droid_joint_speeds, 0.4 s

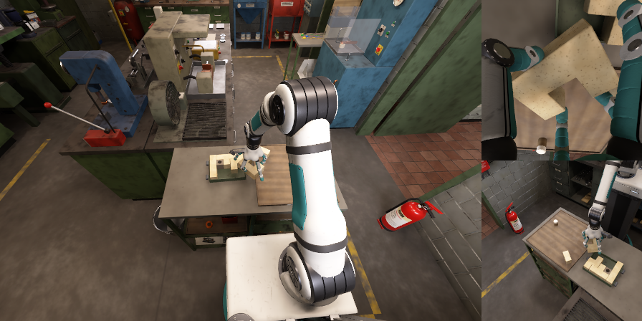R joints -9 37 107 0 36 57, 570 86 126, 0 0 -100, 67 -74 0, 85, tips 0 -45 146, 89 -29 145, 31 43 146, -31 43 147, -100 -32 140. Torso joints 805. Base. Camera 18 182 893, 60 -4 -80, -7 -100 0

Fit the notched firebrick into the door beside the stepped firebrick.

[-0.13, 0.07, -0.13, -0.01, 0.07, -0.52, 0.56, 0.000, 0.000, 0.000, 0.000, 0.000, 0.000, 0.000, 0.000, 0.000, 0.000, 0.000, 0.000, 0.000, 0.000, 0.000, 0.000, 0.000, 0.000, 0.000]
